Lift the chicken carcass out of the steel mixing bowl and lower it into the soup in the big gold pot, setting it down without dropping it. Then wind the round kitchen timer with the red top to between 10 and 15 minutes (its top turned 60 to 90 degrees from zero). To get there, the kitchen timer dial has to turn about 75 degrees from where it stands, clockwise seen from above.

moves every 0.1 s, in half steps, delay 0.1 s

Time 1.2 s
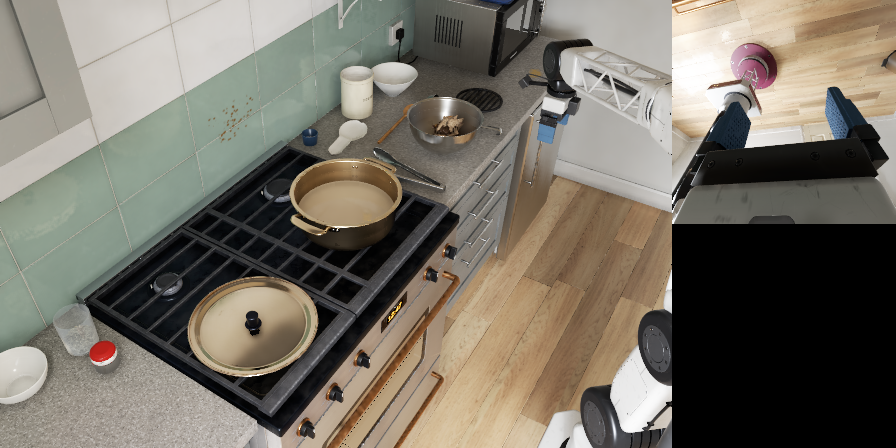C541 R635727601500600500558500582094e654651448

hold
R495504512500502500500
R486512531500506500500
R477522559500514500500
R468530580500520500500
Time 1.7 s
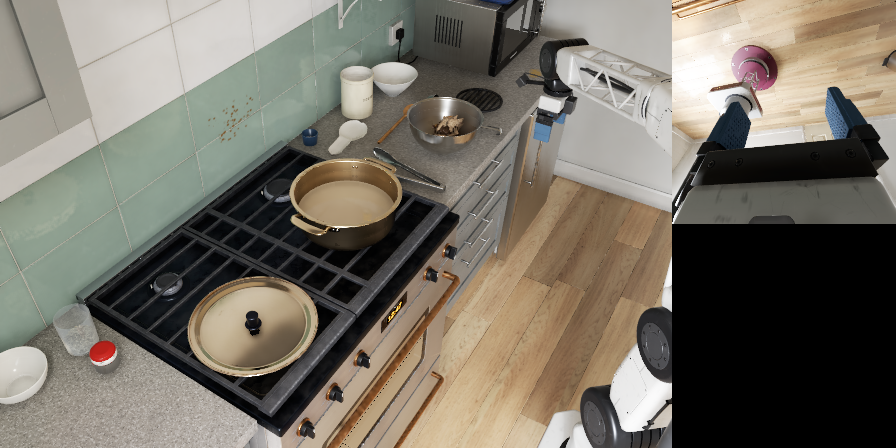C541 R633728606500600500560500580094e654651451

R463534594500526500500
R461536600500530500500
R461536602500534500500
R459536600500536500500
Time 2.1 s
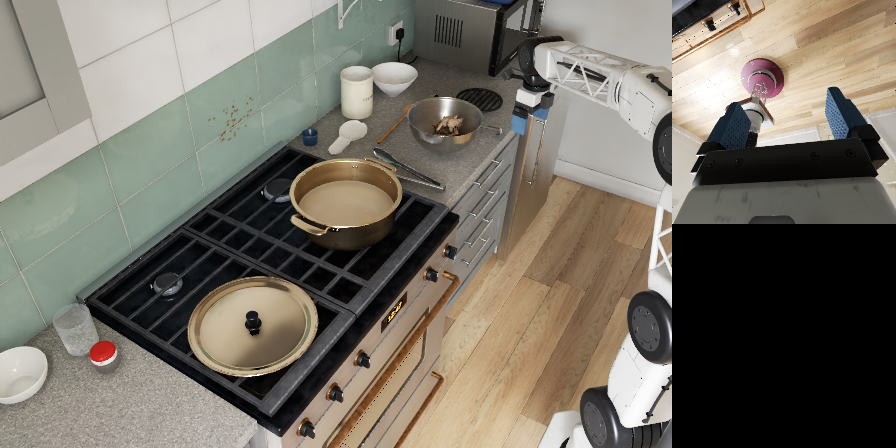C541 R626735625500600500574500567094e651652471

R461536598502536500500
R463534594502538500500
R463532592502538500500
R465532590502538500500
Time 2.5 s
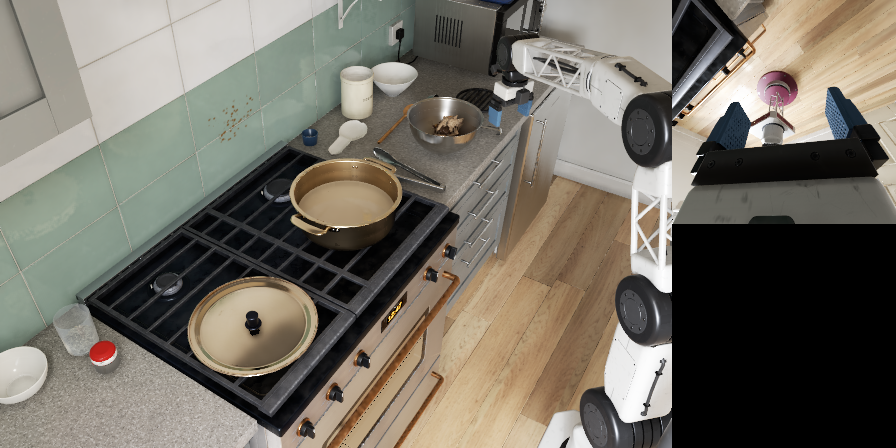C541 R617743645501600500590500544094e646657493

R466532588500538502500
R466530586500538502500
R466530584502538500500
R466530584502538500500
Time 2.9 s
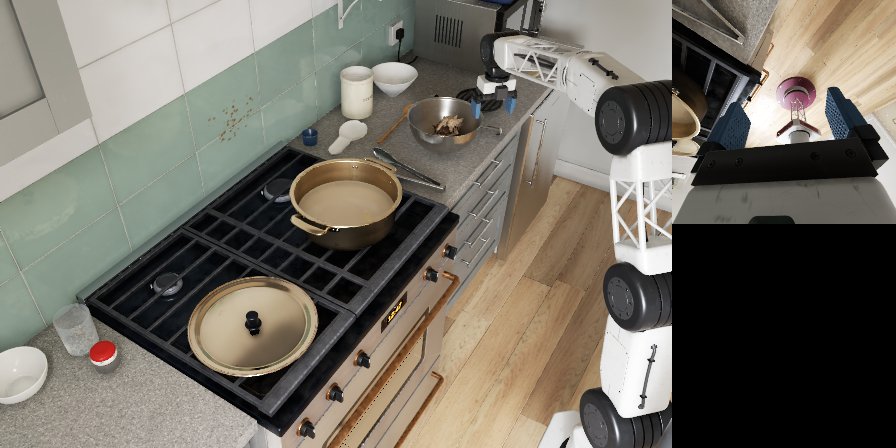C541 R610749664500600499598500518094e641663512

R466532586500538500500
R466532588500538500500
R466532588502538500500
R465532590502538500500
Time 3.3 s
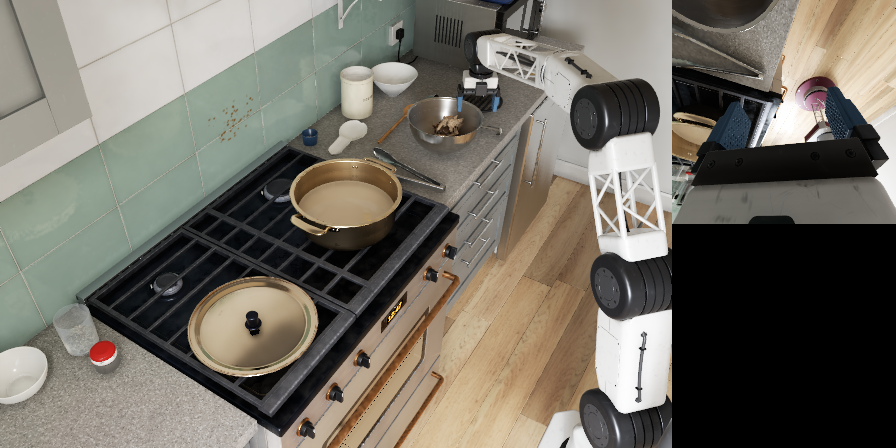C541 R603755682500600499600500490094e636672530

R463534594500536500500
R461536598500536500500
R459536600502536500500
R459538602502534500500
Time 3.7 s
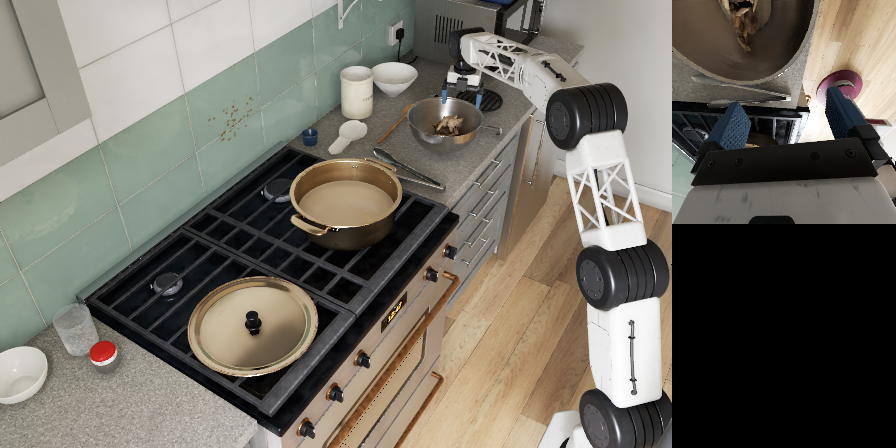C541 R595762701500600499593500464094e631684549

R461536598502530500500
R463534594500526500500
R470528579502518500500
R479522557502512500500
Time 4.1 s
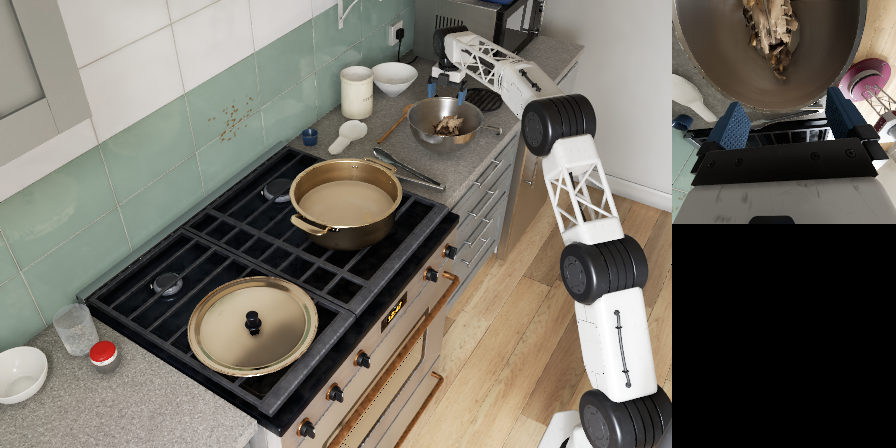C541 R587770721500600499584499445094e625702568

R488508531
R495506514
hold
hold
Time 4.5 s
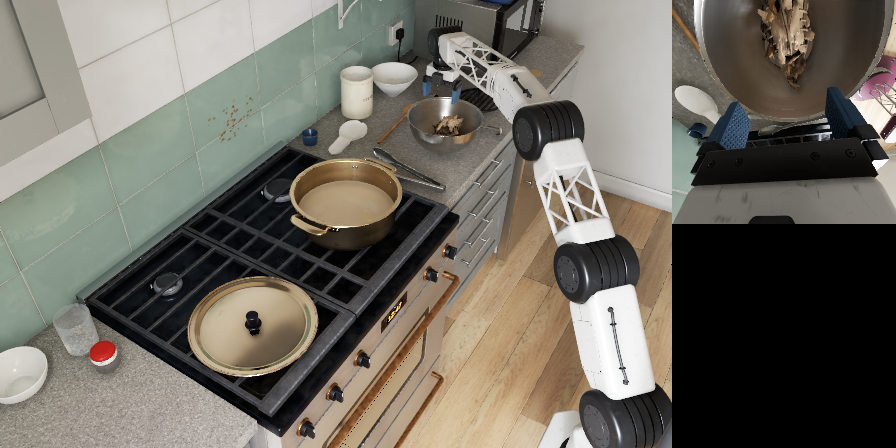C541 R584772727500600500582500442094e622710576

R502500500
R511508513
R525520525500502500500
R540540540
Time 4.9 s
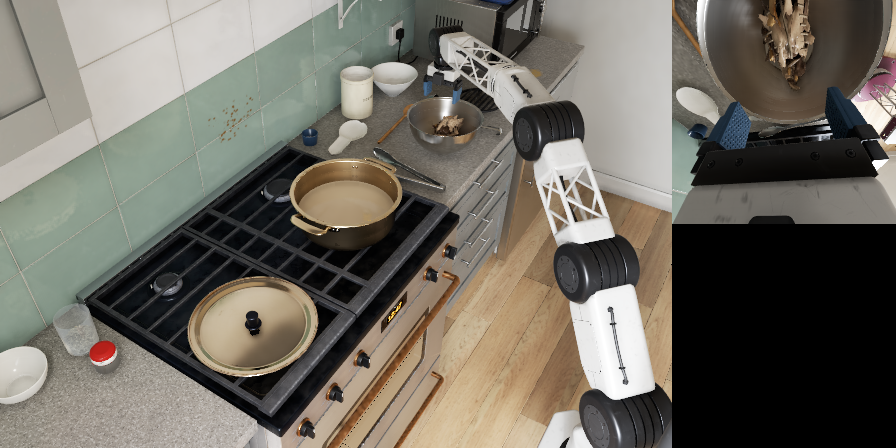C541 R586773729500600500582500442094e623711577

R546556548500502500500
R542578544
R532588534500502500500
R519586519
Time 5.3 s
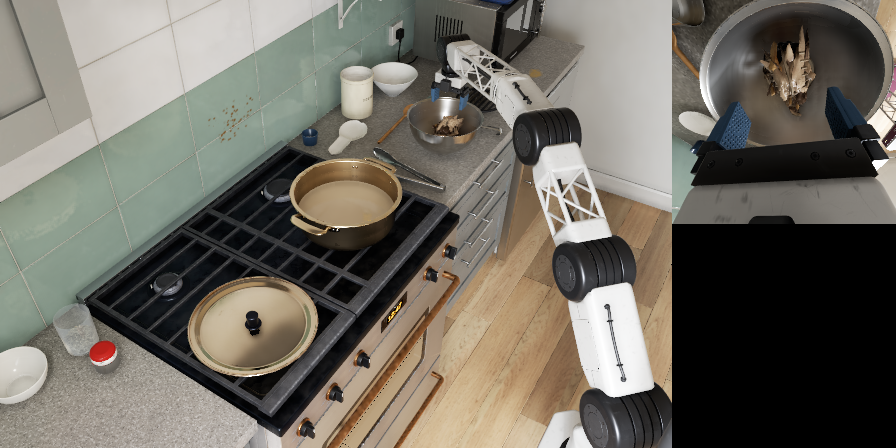C541 R594786738500600500581500441094e626720585

R508576508
R502556500
R500544500
R500538500
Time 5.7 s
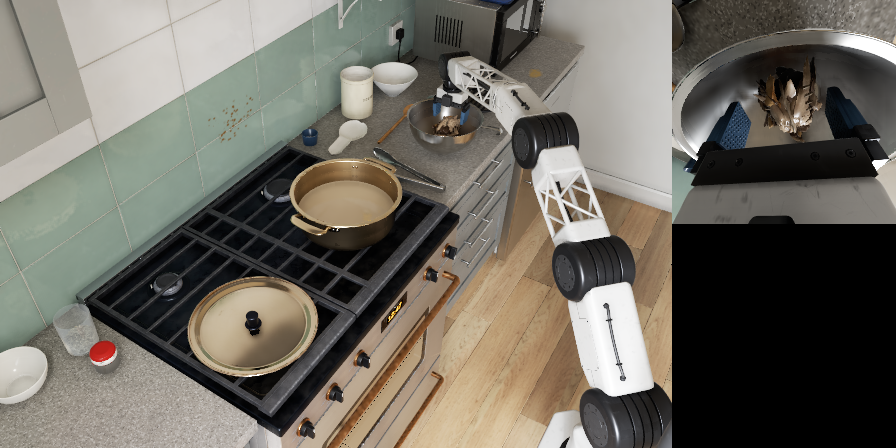C541 R596800739500600500581500441094e627725588

R500538500
R500536500
R500530500
R500520500
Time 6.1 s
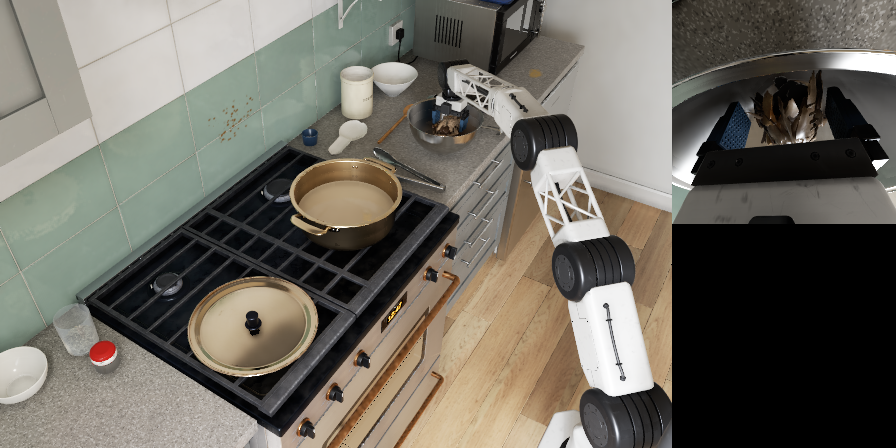C541 R596808740500600500581500441094e626727589

hold
hold
R500500500500502500460
R500500500500502500460
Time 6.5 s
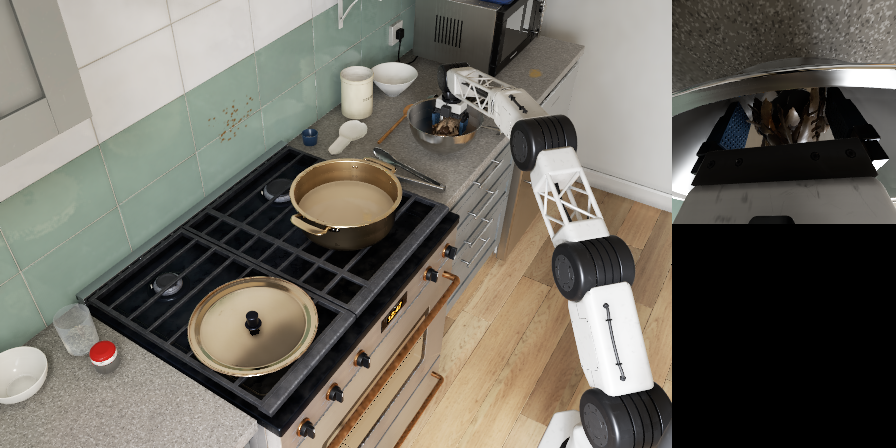C541 R596809740500600500581500441094e626728589

R500500500500500500460
R500500500500500500460
R500500500500500500490
R500500500500500500490
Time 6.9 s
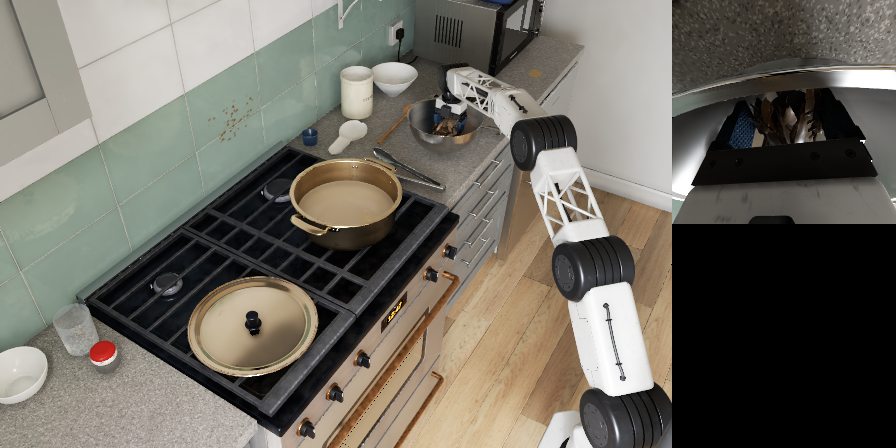C541 R596809740500600500580500440077e626728589

R500496500500500500490
R500484500500500500490
R500466500500500500490
R500444500
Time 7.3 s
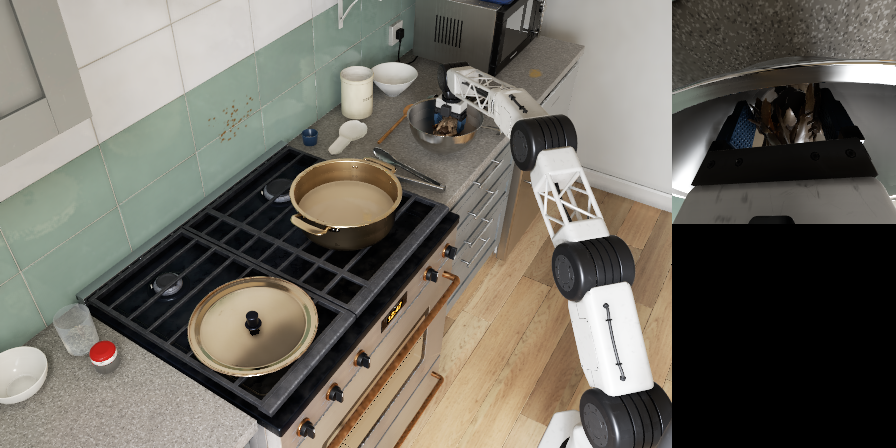C541 R597808740500600500580500440077e626727589

R500428500
R500412500
R498402500
R498396498
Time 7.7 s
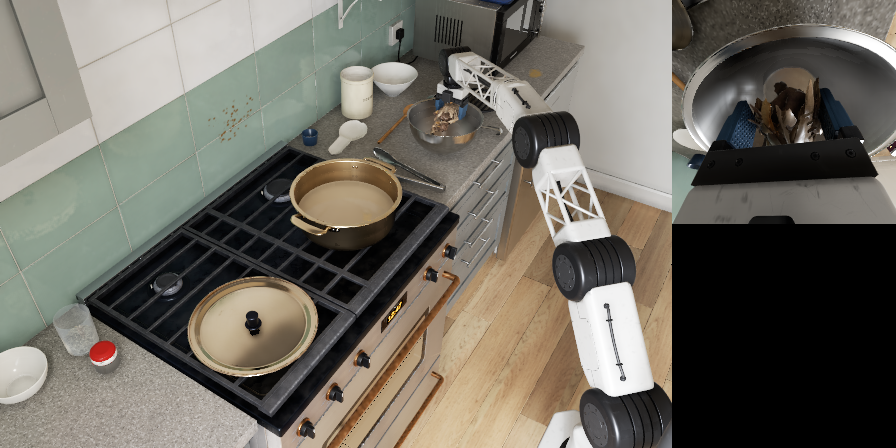C541 R596792740501600500580500440076e627724587

R494398494
R487410481
R477426471
R475452471
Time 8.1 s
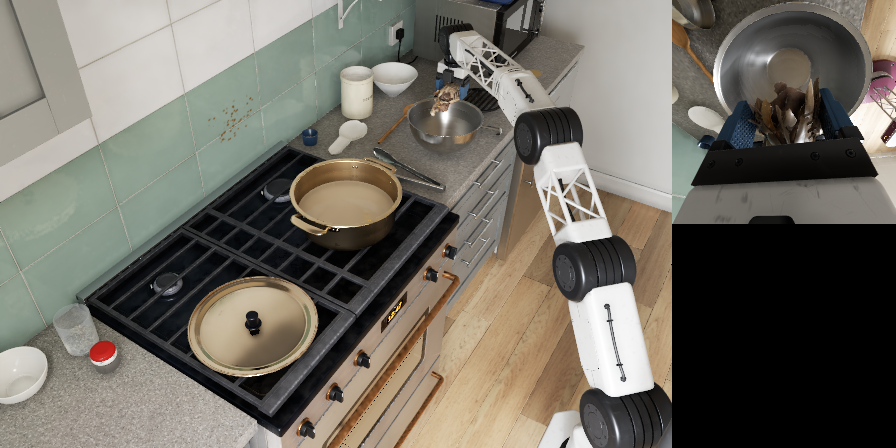C541 R594773737500600500580500440076e626719585

R479474475
R489490485
hold
R500498500498500502500
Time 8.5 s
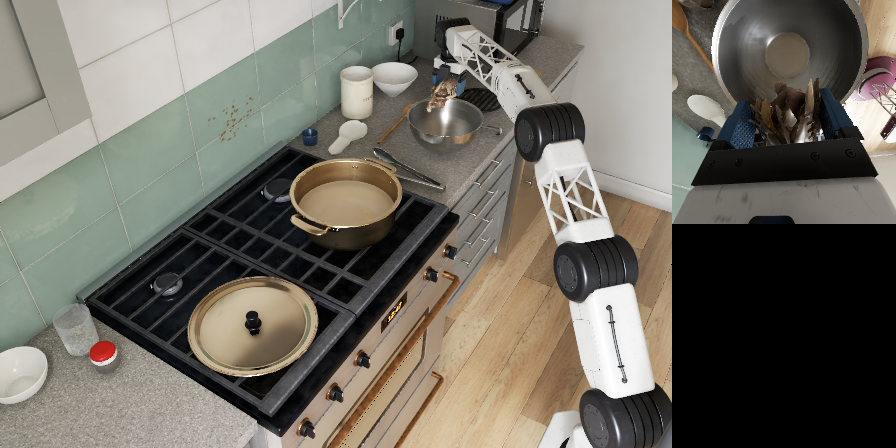C541 R591768733501600500580500440076e625714580

hold
hold
R487498481
R472498463
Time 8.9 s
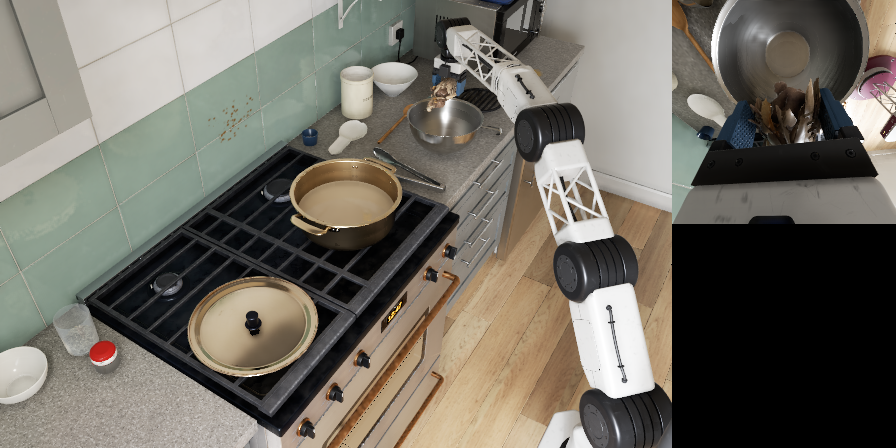C541 R591768733500600500580500440076e625714580

R451494439
R440496425
R432494414
R432496414
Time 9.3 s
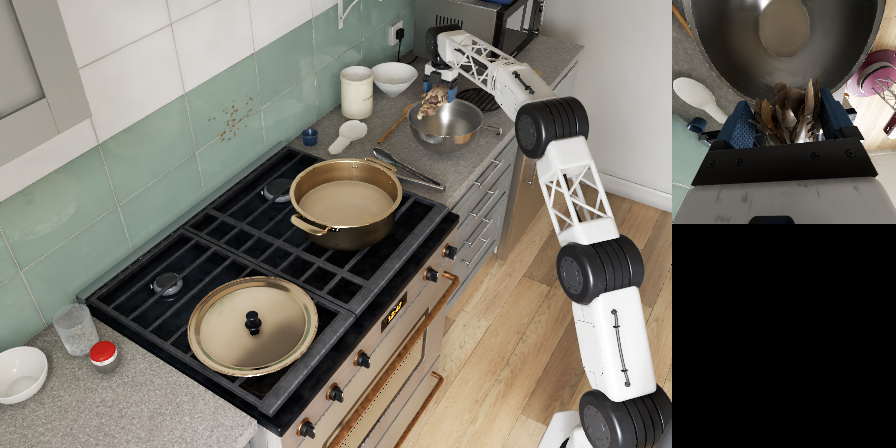C541 R581768719500600500580500440076e622705571

R430494412
R430496412
R430494412
R430496412
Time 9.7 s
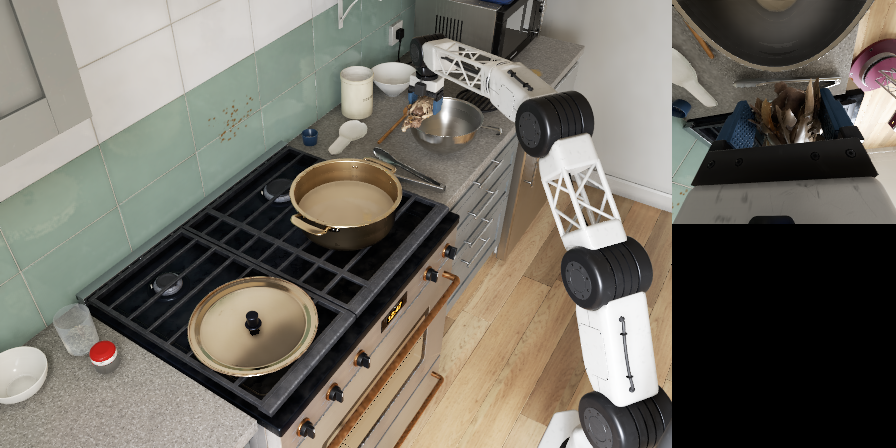C541 R566767701500600500580500440076e618693557

R432496412
R430494410
R430496412
R430496412
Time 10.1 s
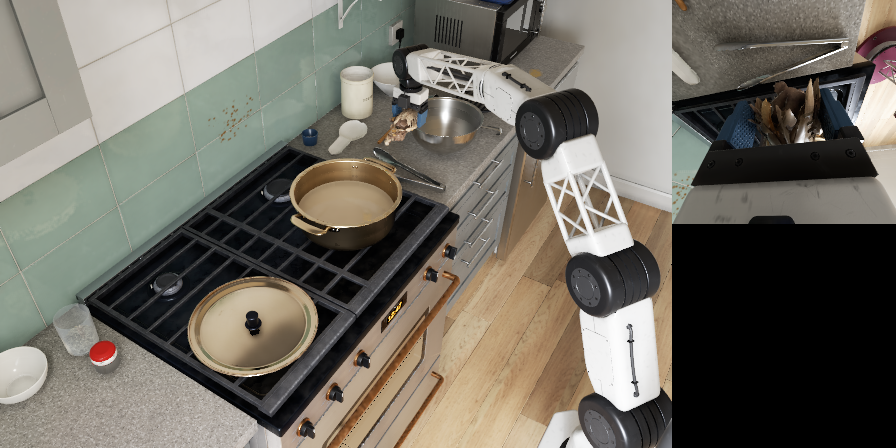C541 R550767680500600500580500440076e613684541

R430494412
R430494412
R430496412
R430496412
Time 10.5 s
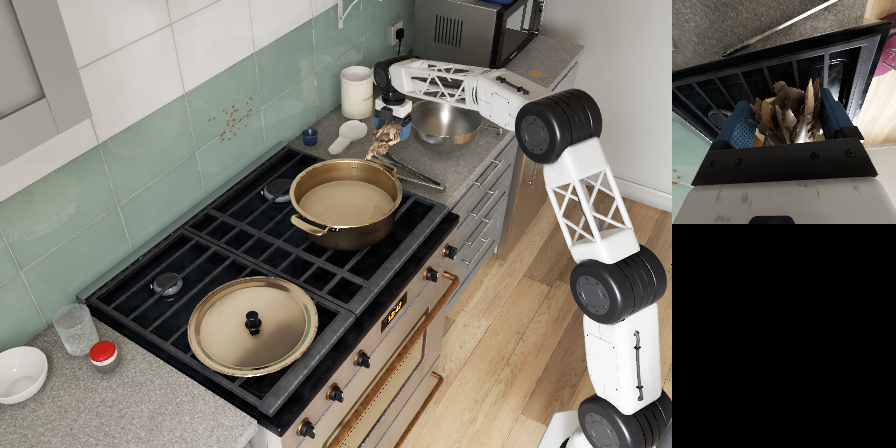C541 R537767664500600500580500440076e611679532

R432496412
R430496412
R430504412
R432514414
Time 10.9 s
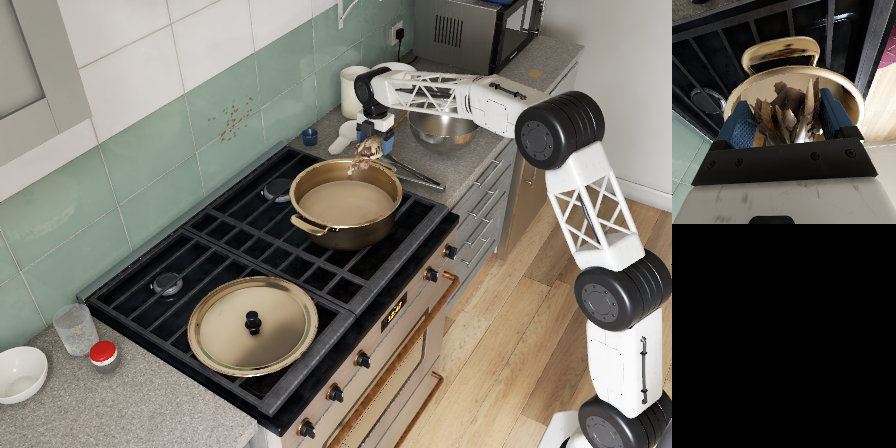C541 R523767646500600500580500440076e607675522

R440538423
R445558431
R458580450
R474590467e476508507
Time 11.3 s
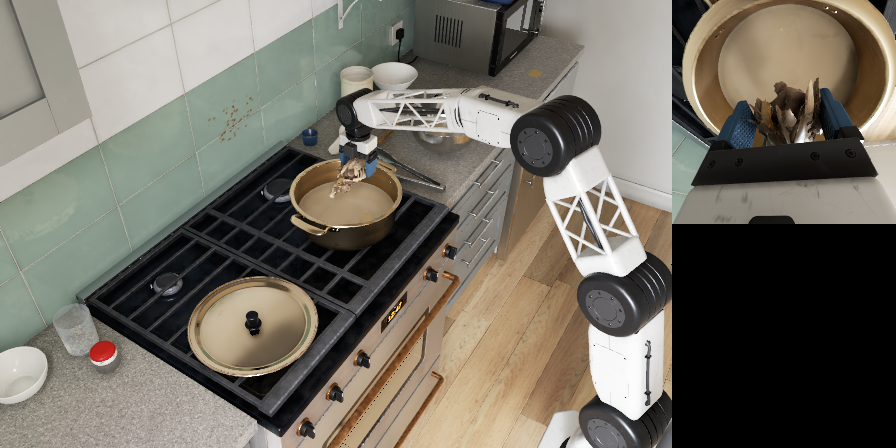C541 R511776630500600500580500440076e603674515

R487586483
R496568492
R500552498
R500542500
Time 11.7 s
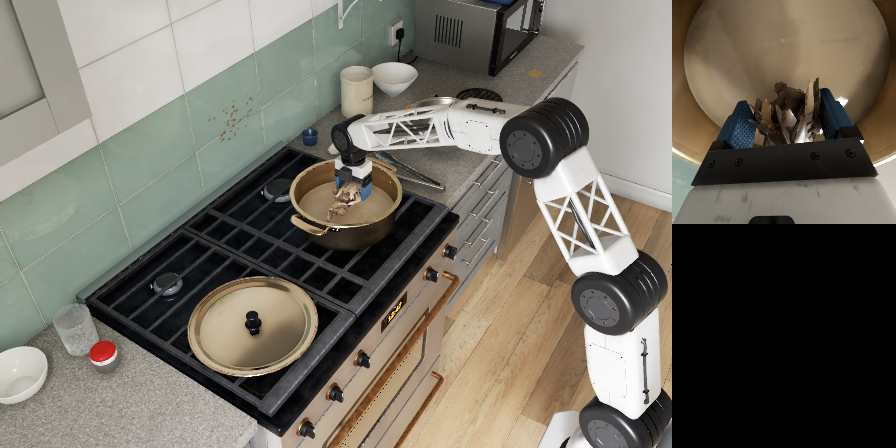C541 R508793627500600500580500440076e599676517

R500534500
R500530500
R500518500
hold
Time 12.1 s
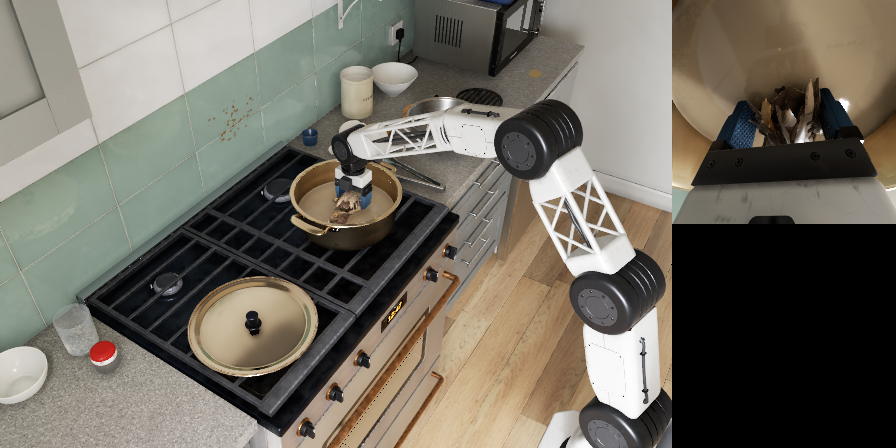C541 R508800627500600500580500440076e597679520

hold
R500500500
R500504500
R500508500
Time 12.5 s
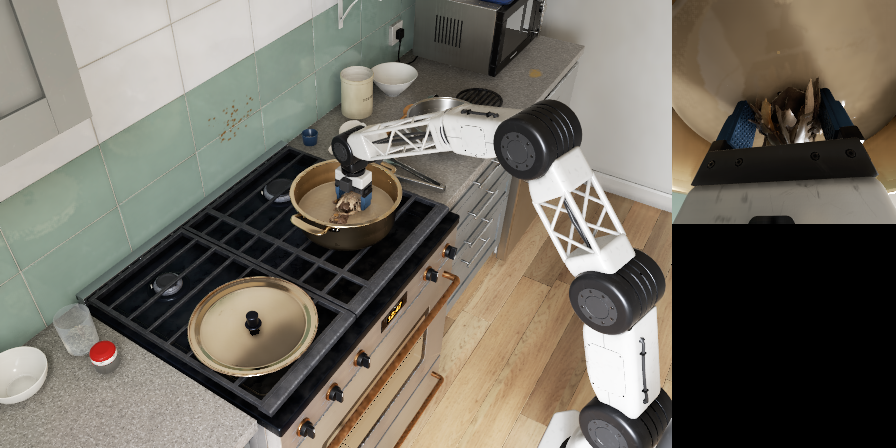C541 R508801627500600500580500440076e597679520

R500510500
R500510500
R500510500
R500510500
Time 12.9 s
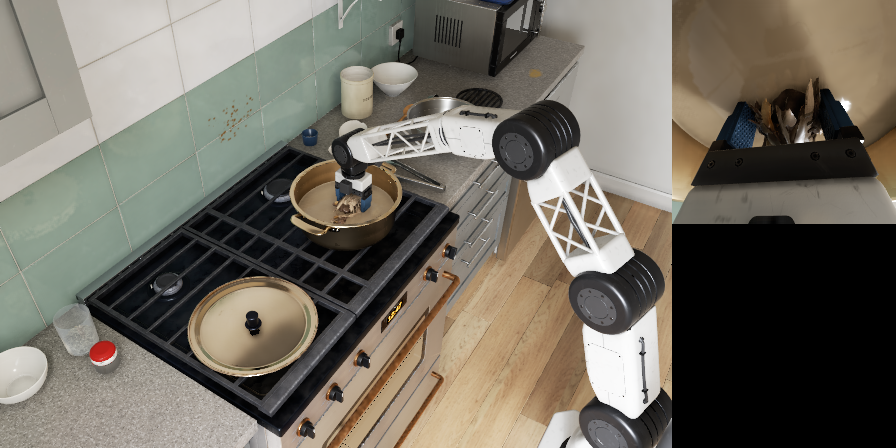C541 R508803627500600500580500440076e596680520

R500512500
R500512500
R500512500
R500512500
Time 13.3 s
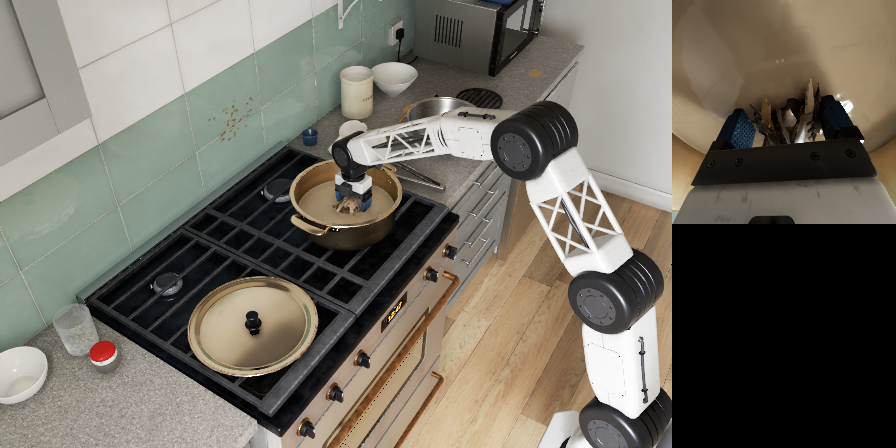C541 R508805627500600500580500440076e596680521

R502512500
R500500500
hold
hold
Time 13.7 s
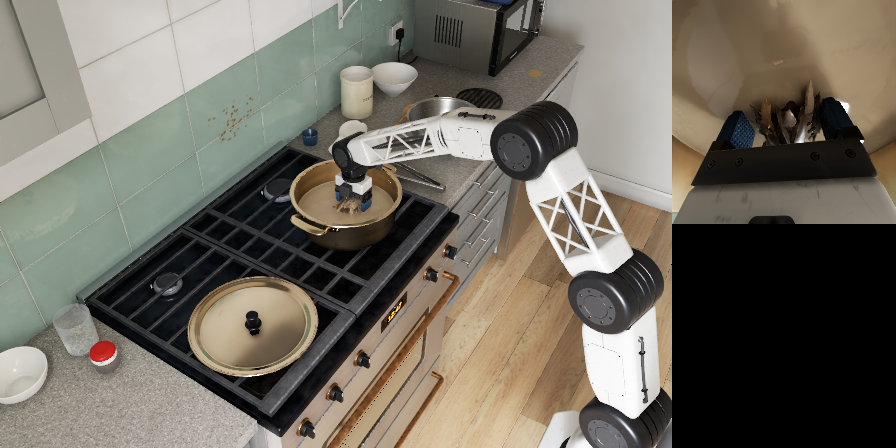C541 R508806627499600499580500440076e596680521

hold
hold
hold
R502500500502500500518
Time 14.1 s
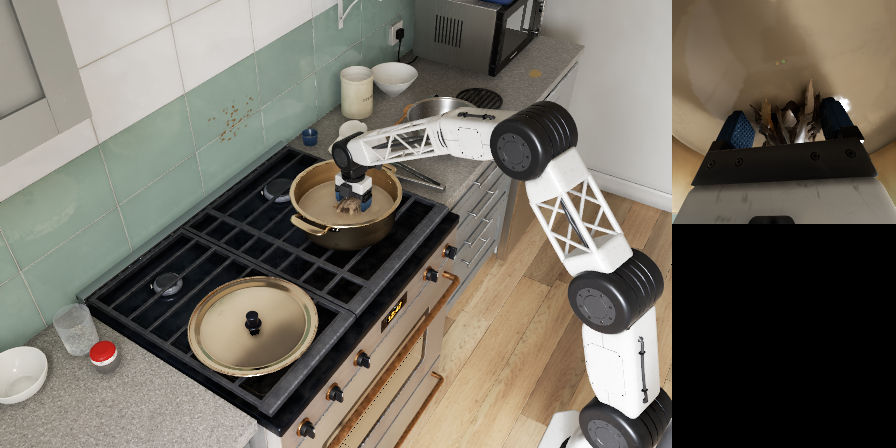C541 R508806627500600499580500440076e596681521

hold
hold
hold
hold
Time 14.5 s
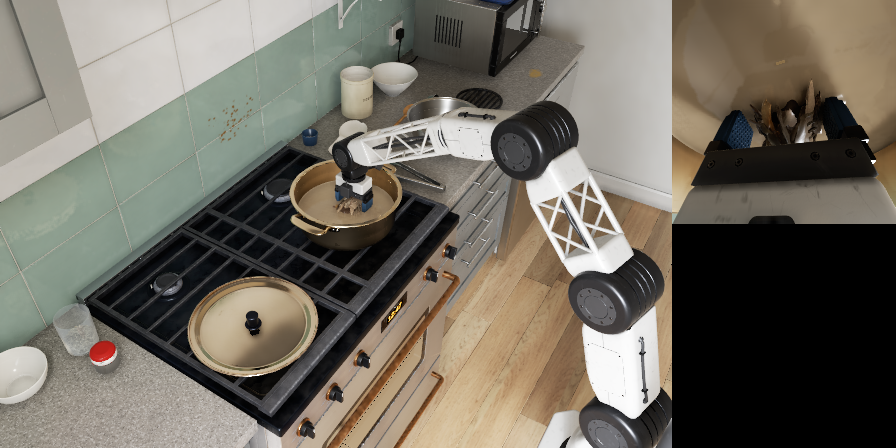C541 R509806627500600500580500440089e596680521

hold
hold
hold
R500480500
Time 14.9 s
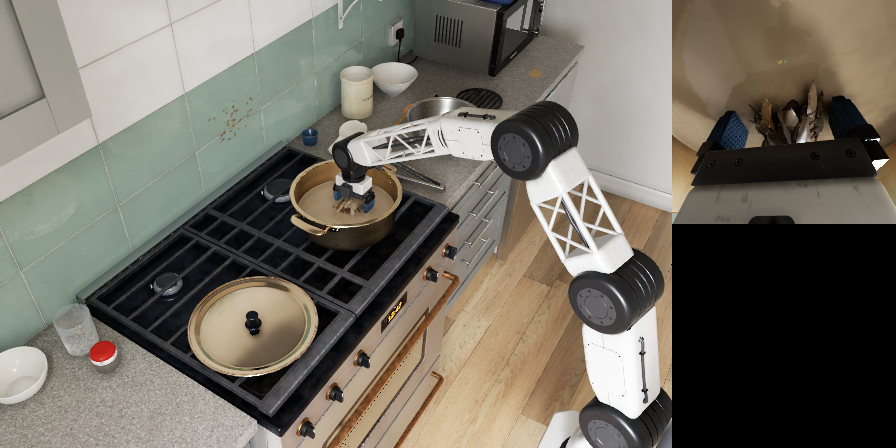C541 R508806627500600500580500440094e596680521

R500458500
R498432500
R498418498
R496400498
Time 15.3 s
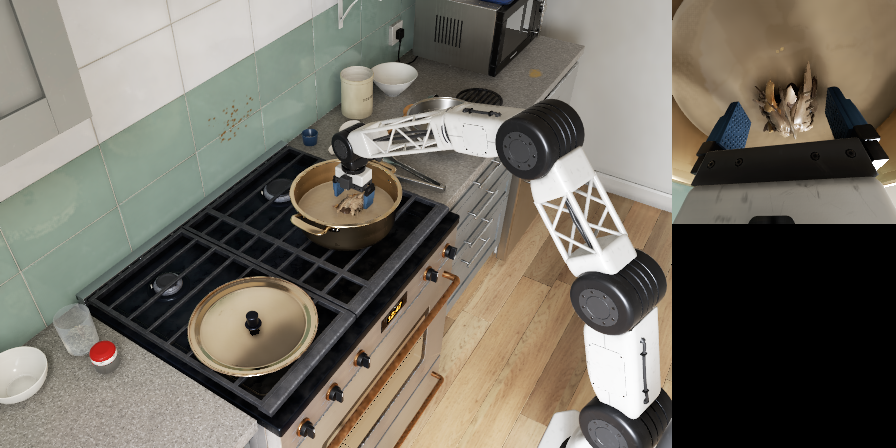C541 R508793627499600500580501440094e599677517

R492396494
R475400481500498498500
R456414462500494498500
R435444445498486500500
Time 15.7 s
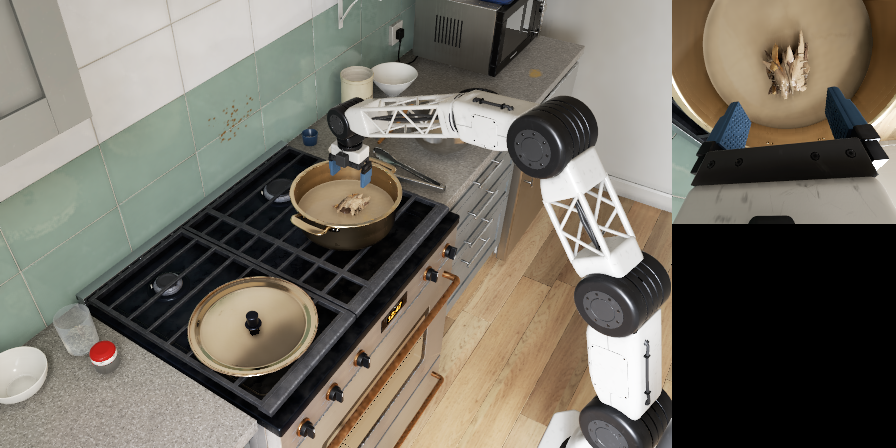C541 R505775624500600500581500441094e601673513

R421470436498480500500
R413494430500474500500
R412502427500472500500
R412506427500468500500
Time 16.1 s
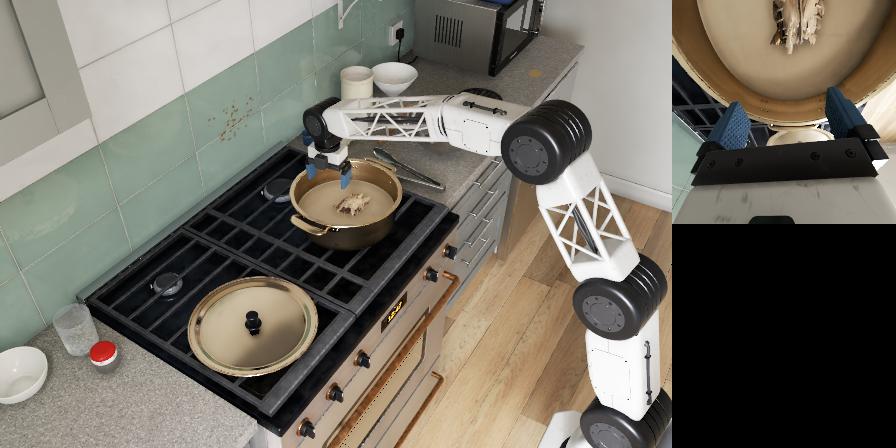C541 R489769610500600500589500454094e597672507

R413506430500466500500
R415504430500464502500
R415508430500464500500
R417508432500464500500
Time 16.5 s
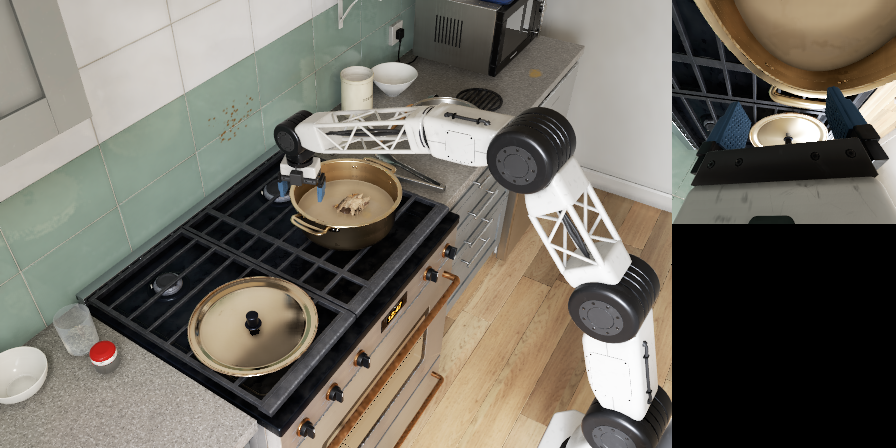C541 R471770596500600500597500478094e589674503

R421506436500462500500
R425504438500462502500
R425506438498462500500
R427506440498462500500
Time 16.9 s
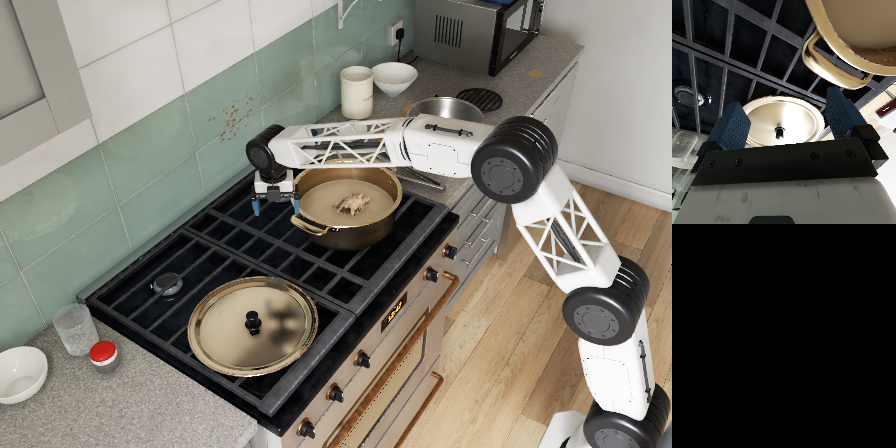C541 R455772582500600501600500505094e581677500

R429504442500464500500
R429506442500464502500
R431504442500462502500
R431504442500462500500
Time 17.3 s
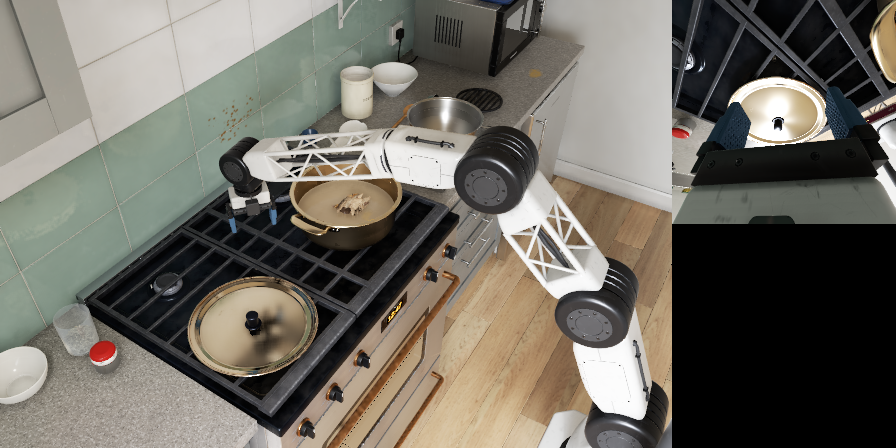C541 R439773570500600500595500531094e572680497

R431504444500464500500
R431506442500464500500
R431504442500462502500
R431506442500462500500
